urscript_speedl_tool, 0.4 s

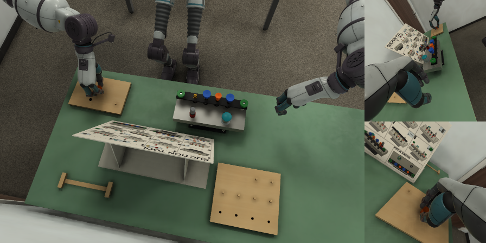R -373 921 506, 0 100 0, -19 0 -98, 11, tips 21 40 153, 34 69 155, 9 72 154. L 346 816 364, 0 100 0, 97 0 24, 29, tips 21 -33 153, 33 -82 155, 9 -83 154. Base. Camera 1772, -3 93 36, 100 3 0

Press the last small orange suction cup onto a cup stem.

speedl(in_tool([0.012, 0.000, -0.068, 0.00, 0.00, 0.00]), a=5) # right
rq_move(255) # right
set_thumb([0.000, 0.000, 0.000]) # right
set_index([0.000, 0.000, 0.000]) # right
set_middle([0.000, 0.000, 0.000]) # right
speedl(in_tool([0.000, 0.000, 0.000, 0.00, 0.00, 0.00]), a=5) # left
rq_move(193) # left
set_thumb([0.000, 0.000, 0.000]) # left
set_index([0.000, 0.000, 0.000]) # left
set_middle([0.000, 0.000, 0.000]) # left
set_base([0.000, 0.000, 0.000])
